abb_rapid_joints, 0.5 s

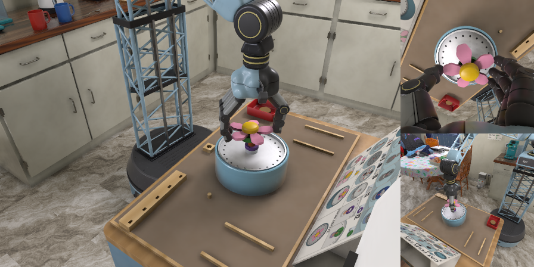R joints 56 73 52 80 117 -58 -35, 760 -356 175, 0 0 -100, -71 -70 0, 104, tips 0 -66 176, 30 65 178, 0 61 178, -30 64 178. Torso joints 718. Camera 1179 -950 666, -59 57 -58, 71 70 -4
MoveAbsJ [56.4,73.0,51.9,80.0,117.3,-57.9,-34.9], vmax, fine, tool0;
g_MoveTo 103.6;
Set_thumb [0.0,-65.9,175.7];
Set_index [30.3,64.8,177.7];
Set_middle [0.0,61.0,178.0];
Set_ring [-30.3,64.4,178.2];
Set_torso [718.4];

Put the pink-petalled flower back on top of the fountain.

MoveAbsJ [55.9,73.1,51.7,80.6,117.0,-57.4,-33.9], vmax, fine, tool0;
g_MoveTo 100.4;
Set_thumb [0.0,-63.0,175.8];
Set_index [30.3,62.1,177.8];
Set_middle [0.0,60.6,178.0];
Set_ring [-30.3,63.1,178.3];
